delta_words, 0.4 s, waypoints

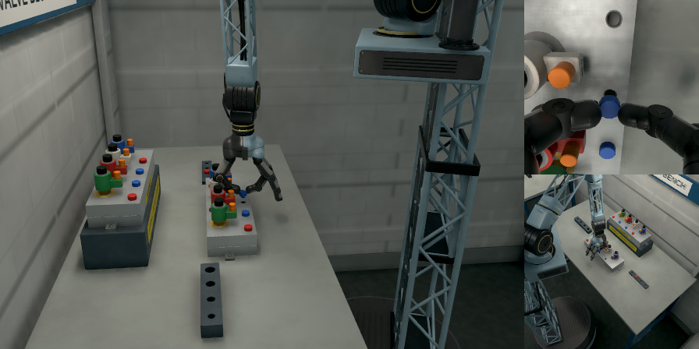R -46 591 1263, 0 100 0, 99 0 11, 14, tips 0 -21 158, 30 95 176, 0 16 161, -30 95 176. Base. Camera 684, 0 39 92, 100 -1 0

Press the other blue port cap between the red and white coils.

R right 1 down 8 tipaway 0 close 14t500505498i500500500m500493497r500500500 B500500500
